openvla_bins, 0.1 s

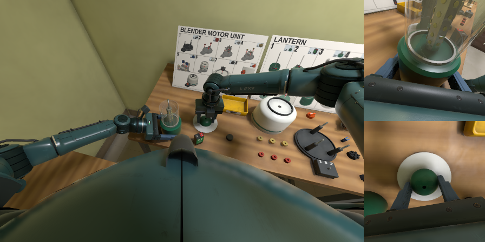R 111 -5 645, 0 57 82, 100 -1 0, 56. L -44 28 623, 91 8 41, 19 80 -57, 90. Base. Head 0 55. Camera 551, 0 -57 -82

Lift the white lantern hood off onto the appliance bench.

128 128 128 128 128 128 174 128 128 128 128 128 128 186 128 128 128 128 128
